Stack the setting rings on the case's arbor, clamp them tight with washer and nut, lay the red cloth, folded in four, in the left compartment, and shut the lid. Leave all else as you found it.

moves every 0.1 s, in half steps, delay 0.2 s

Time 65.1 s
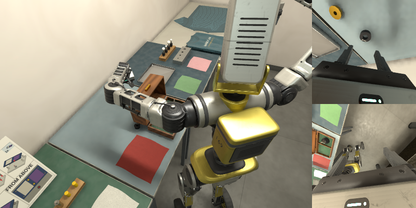C547 R618607464500600500597500524110e660575410 L437704490487593534407500464064e446633401

L500506500
hold
hold
L500512502500500500503
L499526504500500500495
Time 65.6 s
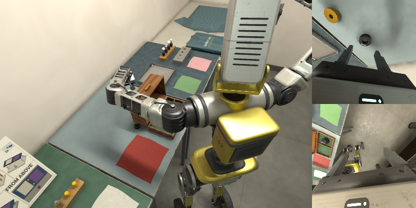C547 R618607464500600500597500524110e660575410 L438708490486593535407500464064e447636402

L499540504
L499546504500500500490
L499538504
L499524504
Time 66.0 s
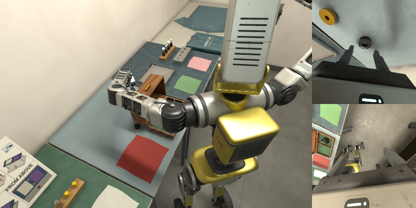C547 R618607464500600500597500524110e660575410 L437713490487593535407500463059e448639403

L502510502
hold
hold
hold
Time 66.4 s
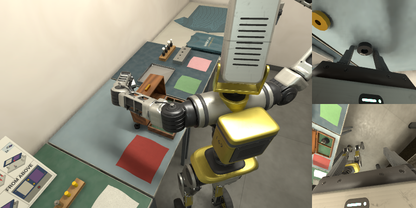C547 R618607464500600500597500524110e660575410 L437719491487593535407500464057e450642405

L498500500500500500460
L500500500502500500460
L500500500500500500460
L500500500500500500490
L500500500500500500490
